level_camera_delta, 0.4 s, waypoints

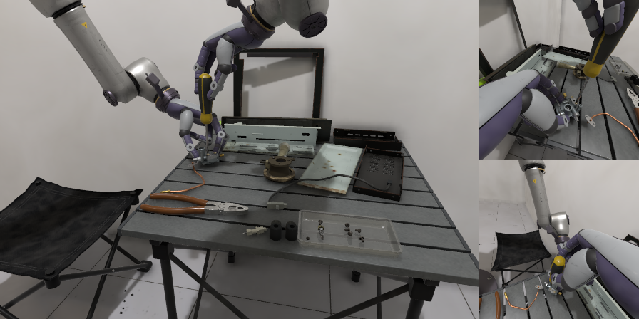R -69 139 663, -36 92 -14, -56 -9 82, 19, tips 14 32 137, 24 68 138, 6 67 137, -11 28 71. L -82 297 709, 19 78 -59, -95 0 -31, 30, tips 17 -29 136, 24 -73 137, 5 -79 137, -11 -28 70. Camera 320, 0 40 91, 100 1 0

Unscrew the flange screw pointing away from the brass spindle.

R499494500500500500486t499516495i500494498m500492497r500500501 L499505498499500500485t496481495i501504499m499516494r500500500
